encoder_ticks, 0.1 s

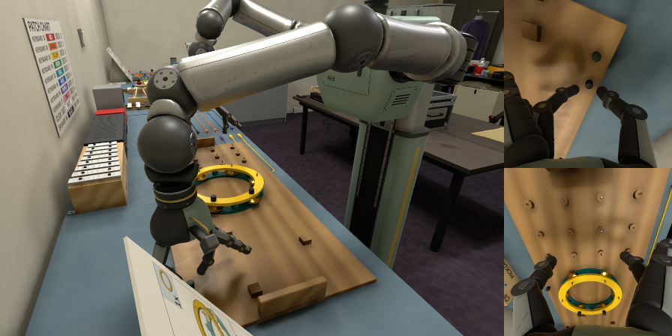R joints 122 35 -121 110 -71 20 -14, 506 -192 938, 0 0 -100, -100 9 0, 100, tips 0 -60 145, 23 100 131, 0 58 147, -23 103 129. L joints 102 14 -140 41 -67 43 -50, 703 303 864, -3 0 -100, 99 17 -3, 26, tips 0 23 145, 23 -103 129, 0 -21 147, -23 -98 133. Torso joints 660. Base. Camera 769 685 1239, -39 -81 -43, -90 44 0
3440,2449,673,3302,1244,2280,1894,100,0,-60,145,23,100,131,0,58,147,-23,103,129,3210,2206,455,2510,1288,2541,1474,26,0,23,145,23,-103,129,0,-21,147,-23,-98,133,660,0,0,2048

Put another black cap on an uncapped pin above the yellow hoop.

3440,2449,673,3301,1244,2280,1893,101,0,-60,145,23,103,128,0,58,147,-23,103,129,3205,2209,459,2513,1293,2534,1477,26,0,23,145,23,-102,130,0,-21,147,-23,-102,130,660,0,0,2048
